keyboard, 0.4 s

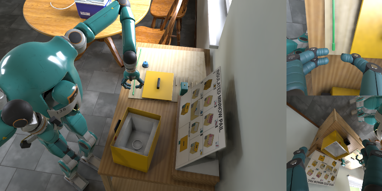R -258 719 395, 25 95 19, -60 0 80, 126, tips 0 -75 146, 12 74 147, -12 74 147. L -56 1058 936, 4 100 0, 99 -4 -10, 25, tips 0 23 130, 12 -19 131, -12 -19 131. Base. Camera 1942, 0 77 64, 100 0 0

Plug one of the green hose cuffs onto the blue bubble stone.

L> f25 w12 k1 q2 l6 x5 thumb 0 2 -1
